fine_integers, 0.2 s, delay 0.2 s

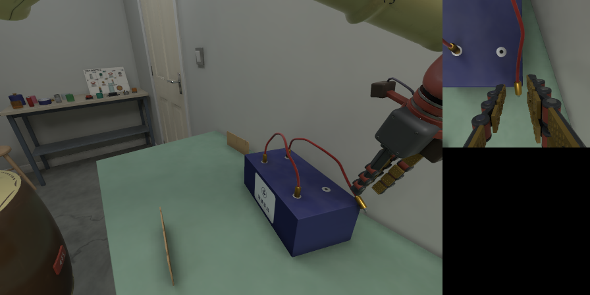R 832 -225 181, 14 36 -92, 99 -7 12, 30. Base. Camera 446 -439 433, 31 85 -43, 93 -36 -4
83202,-22506,18086,-21174,-20164,-5341,3043,0,0,0

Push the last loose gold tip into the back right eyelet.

83459,-22108,17144,-20920,-20342,-5300,2443,-2,0,1
